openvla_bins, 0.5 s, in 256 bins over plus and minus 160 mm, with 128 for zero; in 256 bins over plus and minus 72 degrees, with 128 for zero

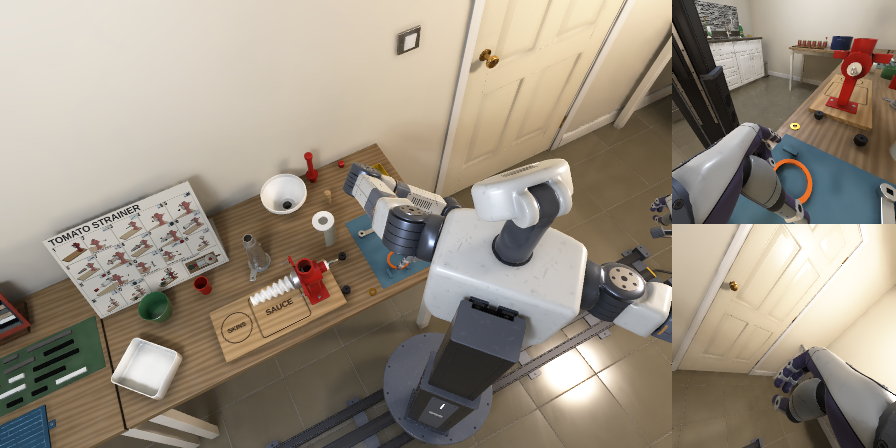R 908 -30 1271, 13 14 98, 13 -98 13, 8, tips 15 35 125, 23 59 125, 6 59 125, -10 40 66, -22 39 60. L 230 97 1556, -52 32 79, 25 -83 50, 72, tips 15 12 123, 15 -106 124, 6 -43 74, -10 -40 66, -21 -39 59. Base. Camera 2270, -7 -50 -86

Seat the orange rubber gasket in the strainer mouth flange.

128 128 128 128 128 128 23 128 128 128 128 128 128 128 128 128 128 128 128 128 128 128 131 143 149 127 128 128 176 128 125 129 127 131 128 128 128 128 128 128 128 128 128 128 128 128 128
